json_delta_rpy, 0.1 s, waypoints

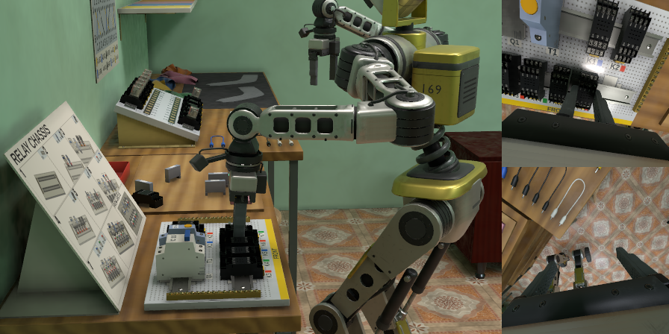R 384 -242 204, 0 0 -100, 0 -100 0, 110. L 115 584 48, 7 4 -100, 61 -79 1, 28. Base. Camera -574 1546 515, 54 -79 -28, -83 -56 -1

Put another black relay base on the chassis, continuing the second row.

{"right": {"position": {"x": 0.9, "y": 0.2, "z": 0.1}}, "left": {"position": {"x": 1.9, "y": 0.4, "z": -2.1}, "rotation": {"roll": -0.9, "pitch": 1.3, "yaw": 0.0}, "grip": 0.01}}
